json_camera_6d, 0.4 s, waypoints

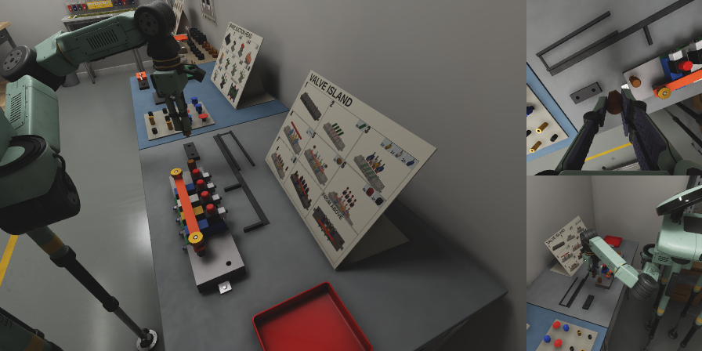R -220 -150 737, 6 76 65, -4 65 -76, 22. Base. Camera 517, -6 -77 -64
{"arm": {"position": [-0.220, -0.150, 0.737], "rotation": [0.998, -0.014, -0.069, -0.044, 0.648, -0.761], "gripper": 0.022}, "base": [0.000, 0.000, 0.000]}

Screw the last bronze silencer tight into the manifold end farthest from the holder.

{"arm": {"position": [-0.176, -0.093, 0.627], "rotation": [0.901, -0.314, 0.300, 0.431, 0.561, -0.707], "gripper": 0.020}, "base": [0.000, 0.000, 0.000]}
